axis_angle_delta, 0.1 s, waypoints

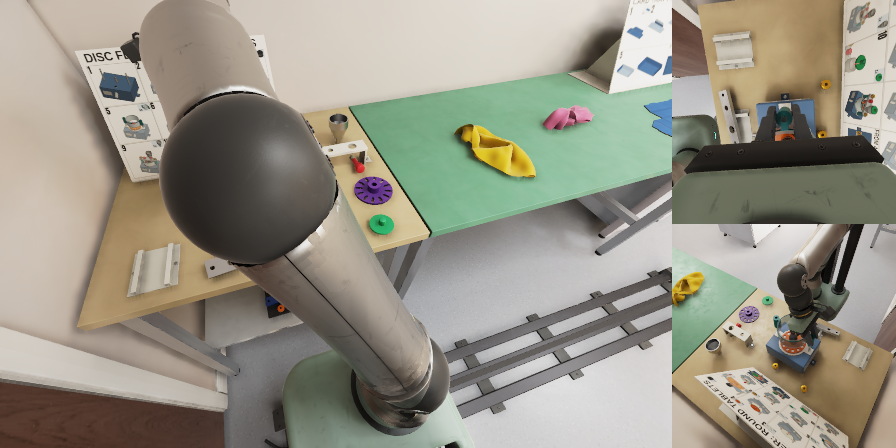R 494 252 179, 0 35 -94, 100 0 0, 21. Base. Camera 4 128 485, 59 -18 -79, -29 -96 0

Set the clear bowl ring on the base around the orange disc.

position: -0.1 0.0 -0.4; rotation: -0.18 -0.32 0.93 0.6; gripper: 0.0
base: 0.0 0.0 0.0
